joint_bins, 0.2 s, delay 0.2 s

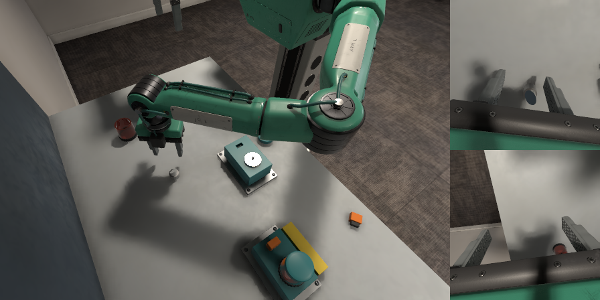R joints 97 38 -77 123 -76 101 -93, 439 -122 261, 0 0 -100, 0 100 0, 110. L joints 79 34 -86 88 81 -87 104, 644 167 57, 0 0 -100, -76 65 0, 60. Torso joints 643. Camera 751 578 621, -35 -46 -82, -80 60 1

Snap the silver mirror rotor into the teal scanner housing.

128 128 128 128 128 128 128 255 125 131 128 123 126 131 120 139 128
